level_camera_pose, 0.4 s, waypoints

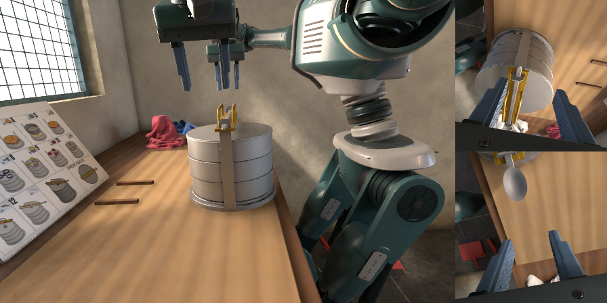R -1 32 851, 0 100 0, -100 0 6, 42. L -37 7 459, 2 91 40, -100 -1 7, 55. Base. Camera 306, -2 28 96, 100 6 0
R500508463500600500400500506042 L491502365502591540400499507055 B500500500

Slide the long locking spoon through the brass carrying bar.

R499501483500600500400500506042
